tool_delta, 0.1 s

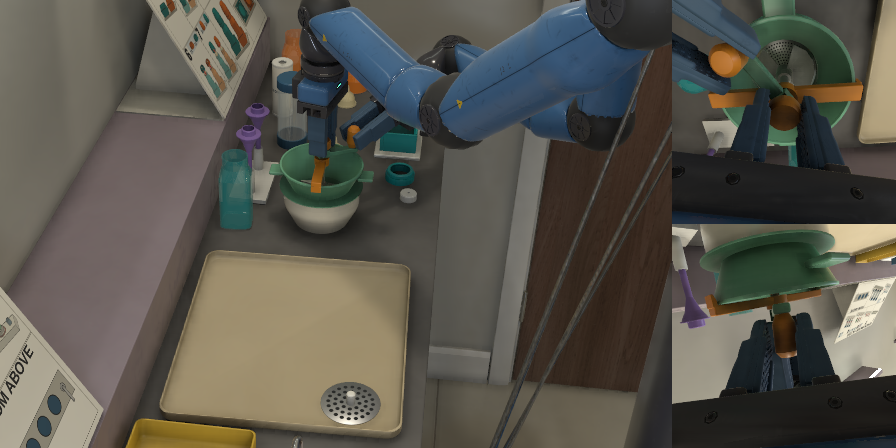R 54 888 1511, -74 35 -58, 62 0 -78, 24. L 1 885 1479, 0 100 0, -36 0 -93, 27. Base. Camera 1034, 2 58 82, 100 -3 0

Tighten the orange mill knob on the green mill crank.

R500500500500500500500 L500500499500500500494 B500500500
